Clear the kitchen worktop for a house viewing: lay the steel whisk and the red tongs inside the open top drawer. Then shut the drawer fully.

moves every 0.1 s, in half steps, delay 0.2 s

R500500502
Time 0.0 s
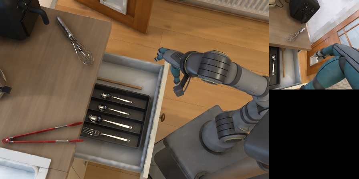C567 R538696349500600500445500584080t513490603i518589604m503590605e615700328

hold
Re506494500
Re512486501
R500500504e518478501
Re524472502
Re526466502
Re530460502
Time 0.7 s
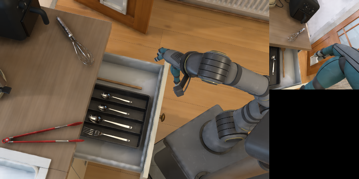C567 R538696349500600500445500584080t513490603i518589604m503590605e617697328

Re530456502
Re530454502
Re528452502
Re528452502
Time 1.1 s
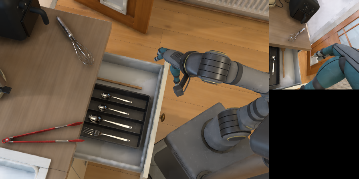C567 R538697349501600500445500584080t513490603i518589604m503590605e622690329

Re526450502
Re524452502
Re520456500
Re516462501
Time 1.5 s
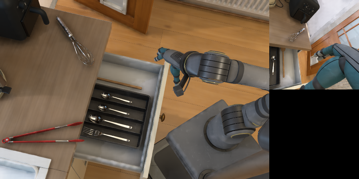C567 R538697349500600500445500584080t513490603i518589604m503590605e626682329

Re514468501
R500498502e510474501
Re506482500
hold
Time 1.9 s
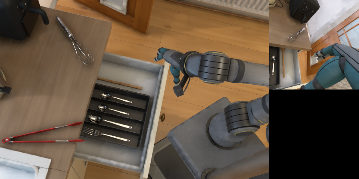C567 R538697349500600500445500584080t513490603i518589604m503590605e629677329

hold
hold
R496500506500498500500t500502501i500498501m500498500
R493504511502496500500t500507501i500493501m500492500
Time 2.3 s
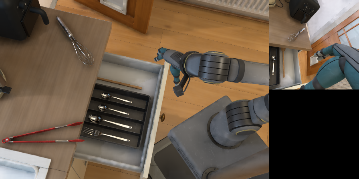C567 R538697349500600500445500584080t513490603i518589604m503590605e629676329

R483512517506492500500t500511501i500489501m500488500
R474518524508486501500t500512500i500488500m500488500
R463526533510482501500t500512500i500489500m500488500
R453534542514476501500t500504500i500498500m500498500
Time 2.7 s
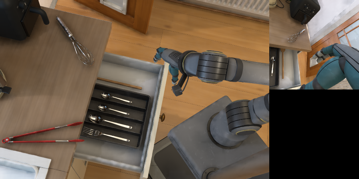C567 R536698351501600502442498582066t513500605i518578606m503579605e628675329

R444540549516472501500t500515500i500491500m500494500
R438544555520468502500t500503500i500497500m500497500
R437546559520466502500t500511500i500494500m500496500
R435548561522464502500t500496500i500501500m500499500
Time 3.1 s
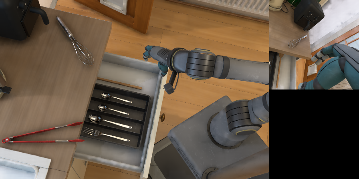C567 R528704358499599511431492572046t513512605i518569606m503572605e625674330

R435550559522464502500
R437550559522464502500t500495500
R437548559522464504500
R439548559522464502500
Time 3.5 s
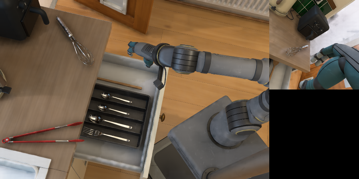C567 R517712368496597522418484556049t513509605i518570606m503571605e619673330

R436548557522462502500
R436548557522462502500
R436546557522462504500
R438544557520464504500
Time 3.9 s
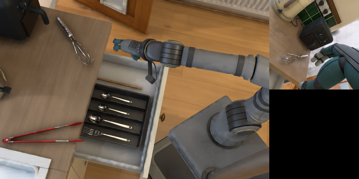C567 R506720377490594532409478535049t513508605i518570606m503571605e611673331

R440542557522464504500
R442542555522466502500
R442540557522466502500
R443544559522466502500
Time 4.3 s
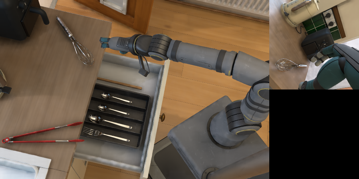C567 R496727386481590540404474513049t513508605i518570606m503571605e599673332

R441546561522466504500
R439550561522464504500e453530594
R437548561520464504500
R437544561520464504500
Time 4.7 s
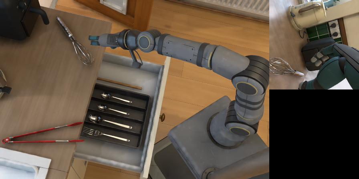C567 R486735395473584547404474491049t513508605i518570606m503571605e589677340

R437542559521464506500
R437542559521464506500
R440540555518466505500
R444538553516470503500
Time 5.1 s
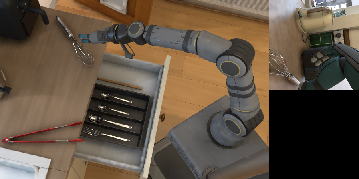C567 R475742404463578550408475469049t513508605i518570606m503571605e583685357

R450534546516474503500
R455530542514478503500
R463524535512480503500
R470520528508484501500
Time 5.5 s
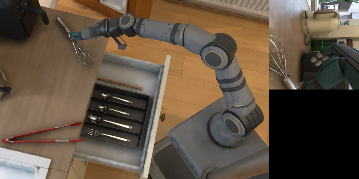C567 R466748412454573550414478453049t513508605i518570606m503571605e576696366

R480516522506488502500
R487512515506492502500
R493506509
R496502504
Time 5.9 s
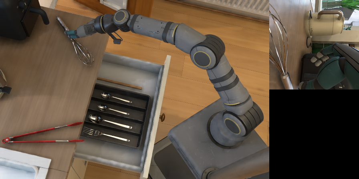C567 R462751416450571549418480446049t513508605i518570606m503571605e571703369

hold
hold
hold
hold
hold
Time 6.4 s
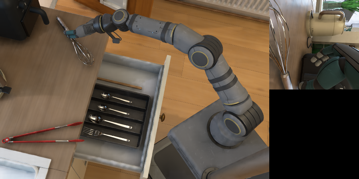C567 R461752416449570550419480445049t513508605i518570606m503571605e571704369

R504496502
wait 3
R500502502t500501500i500499500m500498500
R496506504500500498500m500499500
R493512507502500498500t500509499i500495499m500497499
R489516509504500498500t500502500i500498500m500498500
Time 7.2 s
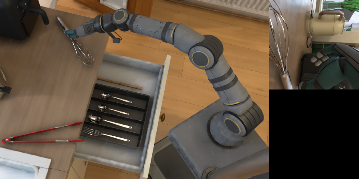C567 R462752416449570550419480445049t513509605i518570606m503570605e571704369

R485524513504500496500t500504500i500497500m500498500
R481532518506498496500t501513498i500490499m500493499
R480538520t500502500i500498500m500499500
R480542522504500498500t500498500i500501500m500499500
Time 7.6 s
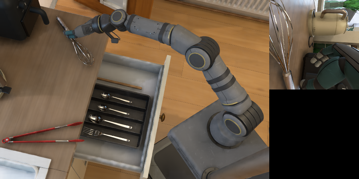C567 R460755418450570551419483445041t513513605i518567605m504568605e567709369

R482542520504500498500
R483542519
R485538517
R489534515
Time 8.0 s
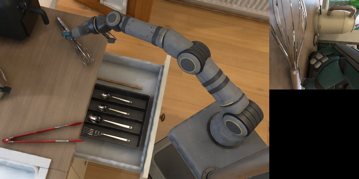C567 R456762421451570552419485444038t513514604i518565605m504566605e563718370

R493528511
R494524506
R496516506
R498512504
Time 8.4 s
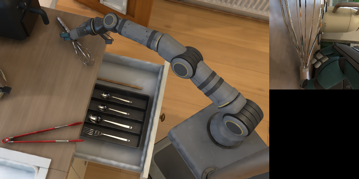C567 R454767423452570552419486444039t513513604i518566605m504566605e560725370

R500506504
hold
hold
hold
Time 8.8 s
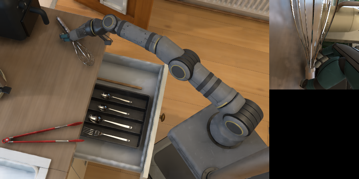C567 R454769424451570552419486444039t513513604i518566605m504566605e560728370

Rt500503500i500497500m500498500
Rt500508500i500492500m500492500
Rt500512500i500488500m500488500
Rt500511500i500488500m500488500
Rt500503500i500498500m500499500
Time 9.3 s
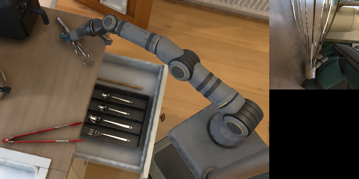C567 R454769424451570552419486444031t513517604i518561605m504561605e560728370

Rt501512497i500493498m500497499
Rt502522492i499487495m500494497
Rt503527488i499482493m500491496
Rt503524489
